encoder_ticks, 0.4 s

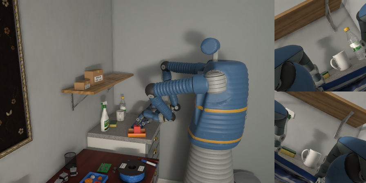R joints 98 23 -5 119 -29 99 -3, 609 -373 909, 65 13 -75, 75 0 66, 0, tips 27 66 199, 37 87 201, 7 81 200, -22 81 193. L joints 81 -14 44 93 7 98 -38, 626 -188 909, 66 -13 -74, -75 0 -66, 0, tips 26 -65 198, 38 -85 201, 7 -80 200, -22 -81 194. Torso joints 407. Camera 128 1709 1637, 26 -94 -21, -96 -27 0
3159,2306,1989,3398,1714,3172,2010,0,27,66,199,37,87,201,7,81,200,-22,81,193,2964,1890,2548,3109,2126,3162,1613,0,26,-65,198,38,-85,201,7,-80,200,-22,-81,194,407

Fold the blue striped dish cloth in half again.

3163,2306,1988,3403,1714,3172,2009,0,28,76,193,37,83,198,7,85,198,-22,88,194,2967,1890,2550,3119,2128,3171,1613,0,28,-75,194,36,-81,198,7,-85,199,-22,-88,194,407
